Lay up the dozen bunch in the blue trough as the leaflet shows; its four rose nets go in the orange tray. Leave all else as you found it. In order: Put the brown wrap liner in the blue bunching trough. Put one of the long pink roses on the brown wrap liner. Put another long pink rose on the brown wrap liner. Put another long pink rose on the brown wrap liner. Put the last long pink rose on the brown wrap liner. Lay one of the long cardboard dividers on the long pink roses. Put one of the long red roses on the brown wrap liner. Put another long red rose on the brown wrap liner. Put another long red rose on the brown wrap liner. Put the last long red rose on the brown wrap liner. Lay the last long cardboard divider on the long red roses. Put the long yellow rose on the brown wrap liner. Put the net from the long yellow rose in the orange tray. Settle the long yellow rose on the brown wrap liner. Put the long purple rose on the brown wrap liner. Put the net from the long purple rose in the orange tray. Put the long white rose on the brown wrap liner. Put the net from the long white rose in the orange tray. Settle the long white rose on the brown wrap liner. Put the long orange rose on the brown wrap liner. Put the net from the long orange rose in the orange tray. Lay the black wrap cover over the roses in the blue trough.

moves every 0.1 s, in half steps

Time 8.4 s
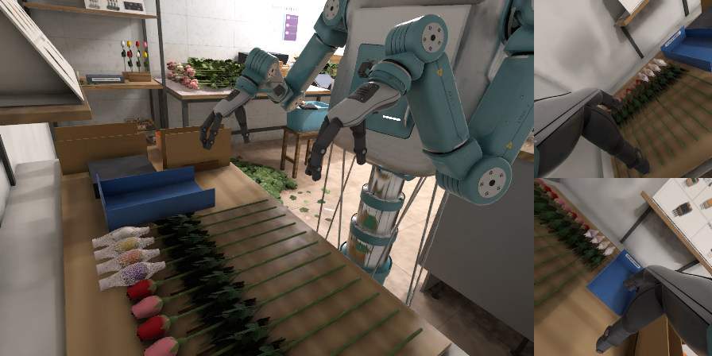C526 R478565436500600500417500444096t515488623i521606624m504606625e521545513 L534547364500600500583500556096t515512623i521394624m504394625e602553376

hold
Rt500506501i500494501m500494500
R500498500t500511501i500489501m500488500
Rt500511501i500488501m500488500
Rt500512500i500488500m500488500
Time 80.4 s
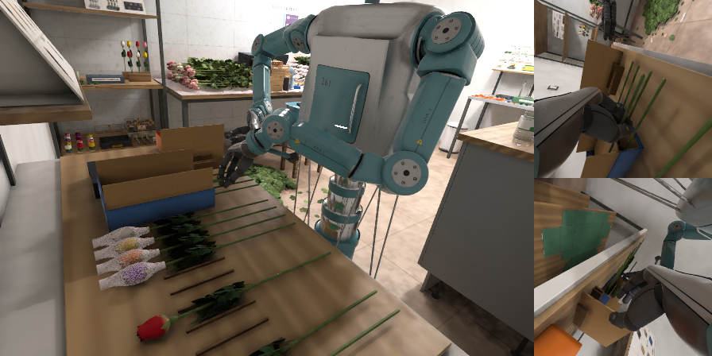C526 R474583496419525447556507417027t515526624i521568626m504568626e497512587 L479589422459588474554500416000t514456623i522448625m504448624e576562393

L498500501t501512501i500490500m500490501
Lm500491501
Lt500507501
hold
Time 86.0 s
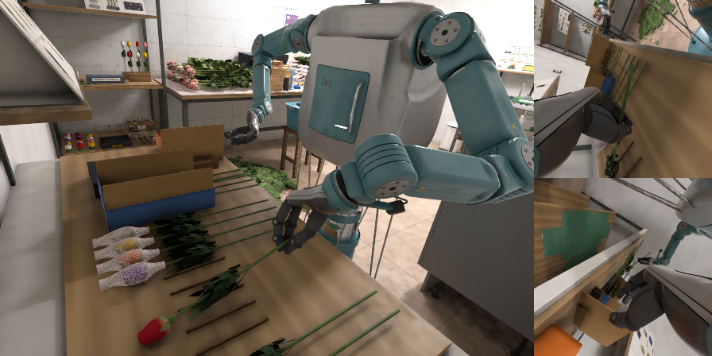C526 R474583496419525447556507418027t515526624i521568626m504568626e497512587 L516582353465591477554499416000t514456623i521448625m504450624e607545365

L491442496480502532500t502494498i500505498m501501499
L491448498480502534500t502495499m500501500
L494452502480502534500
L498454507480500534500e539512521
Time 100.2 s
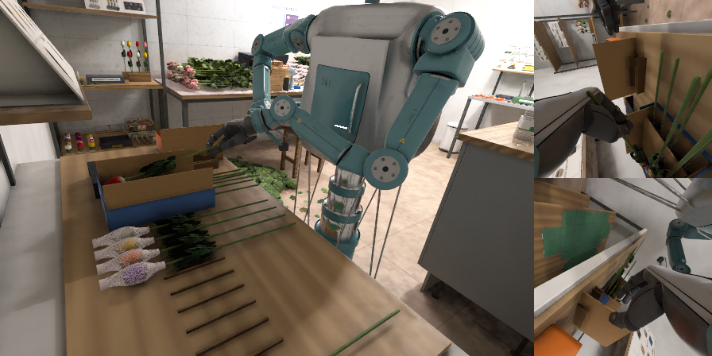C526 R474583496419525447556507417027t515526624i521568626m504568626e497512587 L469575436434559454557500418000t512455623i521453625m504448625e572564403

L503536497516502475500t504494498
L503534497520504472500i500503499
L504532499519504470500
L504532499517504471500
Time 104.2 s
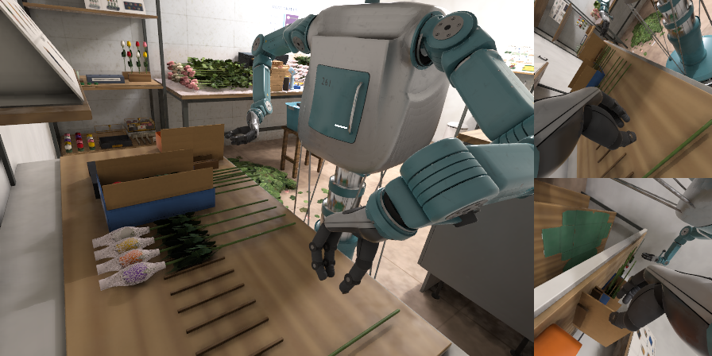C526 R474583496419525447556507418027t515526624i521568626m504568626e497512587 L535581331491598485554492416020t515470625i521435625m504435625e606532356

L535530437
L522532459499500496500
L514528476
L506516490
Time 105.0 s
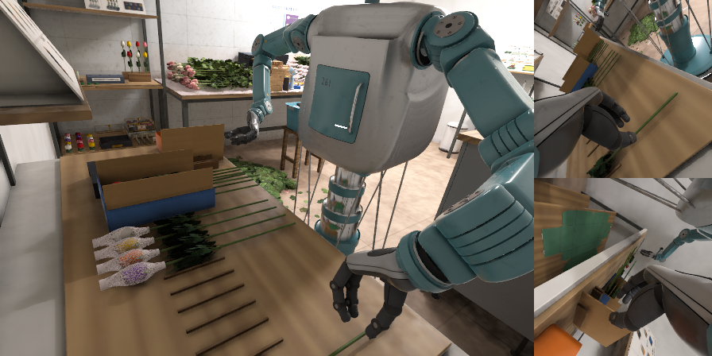C526 R474583496419525447556507418027t515526624i521568626m504568626e497512587 L541588321494599485554491416021t515471625i521435625m504435625e602532356

L497514497
L493528496501500502500t500499500i500501500m500501500
L492536494
L494540493t500498500i500502500m500502500
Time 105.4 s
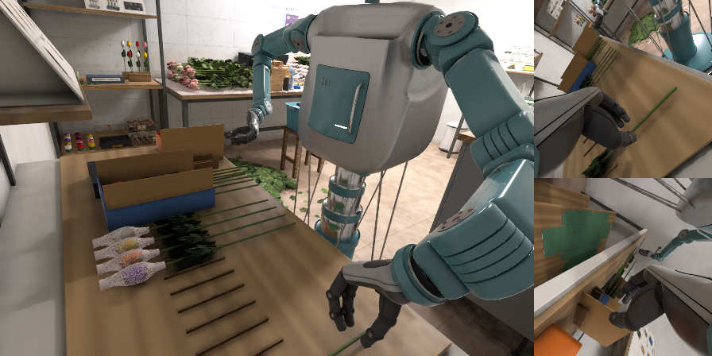C526 R474583496419525447556507417027t515526624i521568626m504568626e497512587 L540593320493599485554491416020t515471625i521436625m504436625e599533356

L497532495
L497520497t500496500i500502500m500503500
L499510498t500494500i500505500m500505500
L500506500t500494500m500505500
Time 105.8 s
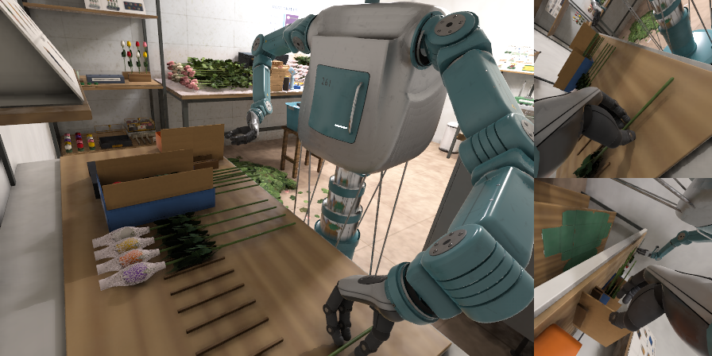C526 R474583496419525447556507417027t515526624i521568626m504568626e497512587 L539598319493599485554491416013t515467625i521439625m504439625e595534357

Lt500494500i500505500m500505500
L500502500t500494500i500505500m500506500
L500502500t500494500i500505500m500506500
Li500505500m500503500
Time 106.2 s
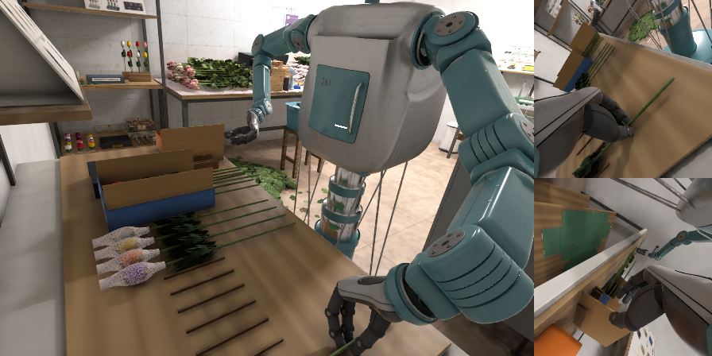C526 R474583496419525447556507418027t515526624i521568626m504568626e497512587 L539598319493599485554491416001t515461625i521445626m504445626e595534357

Lt500494498i500502499m501502499
Lt501487495i500506497m501504497
L502500499t502480491i499510495m501507496
L502482499496500507500t502480491i499511495m500508496
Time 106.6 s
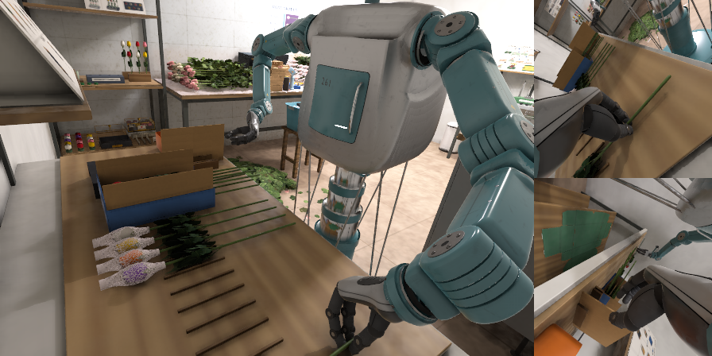C526 R474583496419525447556507417027t515526624i521568626m504568626e497512587 L539598320493599485554491416000t516457624i521447625m504446625e595534357

L502462499490502515500i499511495
L502442499485506523500t502486494m500504498
L500432500483508529500
L496432499481506532500
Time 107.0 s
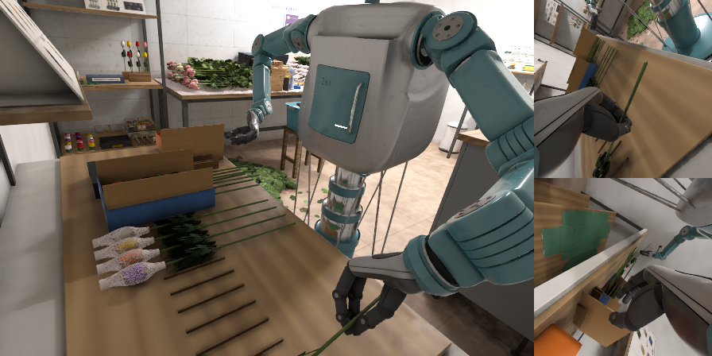C526 R474583496419525447556507418027t515526624i521568626m504568626e497512587 L539587319478594475553491416000t514453622i521447625m504449624e609533357

L494436500482506534500
L492442500482506534500
L491446498480506534500e552488507
L494450500482504534500
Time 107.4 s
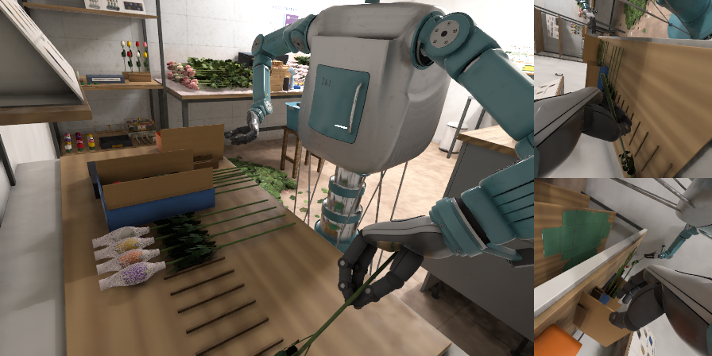C526 R474583496419525447556507418027t515526624i521568626m504568626e497512587 L536574318455582464552491415000t514453622i521447625m504449624e621531359

L495452505484502535500
L493458529486502533500
L487466553489500528500t502491497i500507497m500502499
L470478576494498518500t502493498i500506498
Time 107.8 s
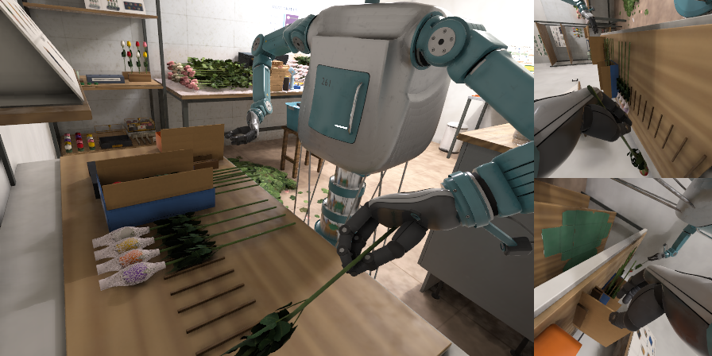C526 R474583496419525447556507418027t515526624i521568626m504568626e497512587 L534564324438565456553493415000t514454623i521446625m504449624e631532364

L456486590499500511500t502496499i500504499m501500500
L448490594
L448490594501500504500t502494498i499506498m500501500
L448488594t501492497i499507497m500503499
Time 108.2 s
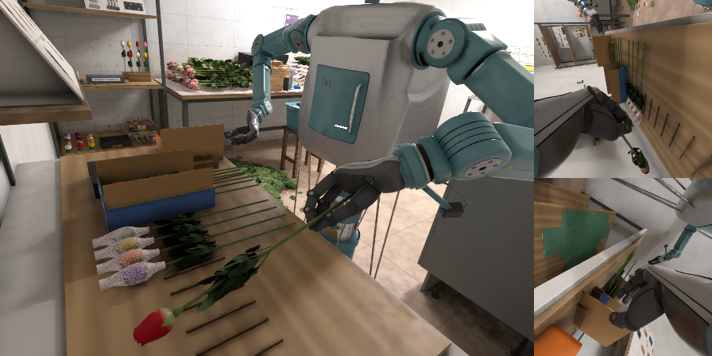C526 R474583496419525447556507417027t515526624i521568626m504568626e497512587 L525562341435562455553495416000t515454623i521446625m505448625e632534365

L448490594501500504500t502490496i499509496
L450490594501500504500t502488495i499510496m500504498
L451490596501500504500t502490496i499508497m500503498
L449488598499502504500t502492497i499507498m500502499
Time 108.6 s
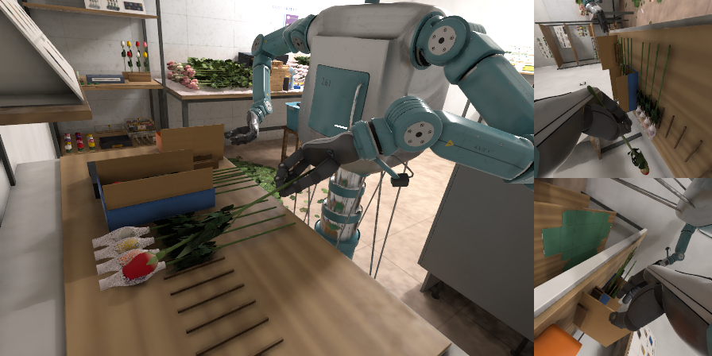C526 R474583496419525447556507417027t515526624i521568626m504568626e497512587 L512559363434560455554497416000t514454623i521446625m504448625e625540366

L447486597499500504500t502495498i500505498m500501499e432564530
L446486595501500504500e423564539
L446488593501500504500e419558544
L446490593e418552549
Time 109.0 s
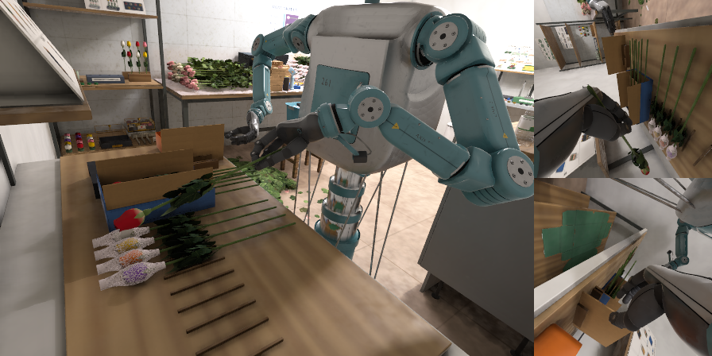C526 R474583496419525447556507417027t515526624i521568626m504568626e497512587 L500557383432558455554498416000t515454623i521446625m504448624e608553373

L446492595499500504500
L446492595
L448492592
L448492592501500502500
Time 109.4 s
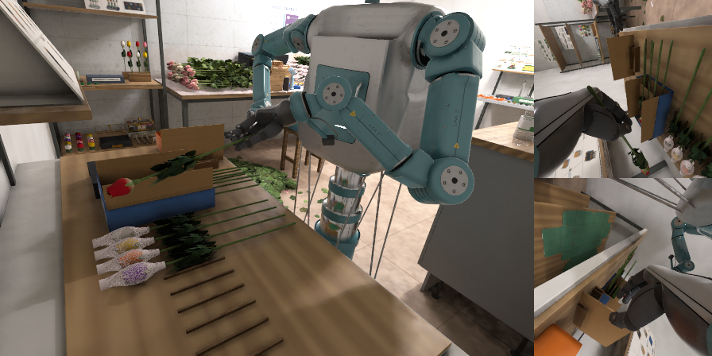C526 R474583496419525447556507417027t515526624i521568626m504568626e497512587 L488555403432557454555499416000t515454623i521446625m504448624e590561385

L450492594e428520571
L448496594t501494498i499506498m500502499e430508558
L446498593t502492497i499507497m501503499e429488527
L445498589t501494498i499506498m501502499e423472508
